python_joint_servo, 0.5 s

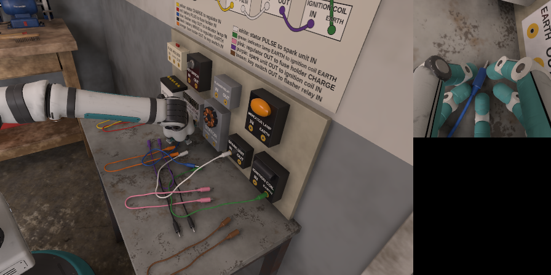R joints 26 22 82 47 65 22, 702 -132 25, 51 49 -71, 49 -84 -22, 27, tips 0 -22 147, 21 -7 146, 13 17 146, -12 18 147, -20 -7 146. Torso joints 290. Base. Camera 216 -711 553, 59 55 -59, 71 -70 5
arm.servo_j([0.461, 0.390, 1.437, 0.819, 1.143, 0.382])
arm.gripper.move(0.027)
arm.move_thumb(0.000, -0.022, 0.147)
arm.move_index(0.021, -0.007, 0.146)
arm.move_middle(0.013, 0.017, 0.146)
arm.move_ring(-0.012, 0.018, 0.147)
arm.move_little(-0.020, -0.007, 0.146)
torso.move(0.290)
base.move(0.000, 0.000, 0.000)

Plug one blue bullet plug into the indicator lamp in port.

arm.servo_j([0.461, 0.393, 1.440, 0.820, 1.140, 0.374])
arm.gripper.move(0.028)
arm.move_thumb(0.000, -0.022, 0.146)
arm.move_middle(0.013, 0.018, 0.146)
arm.move_ring(-0.013, 0.018, 0.147)
arm.move_little(-0.021, -0.007, 0.146)
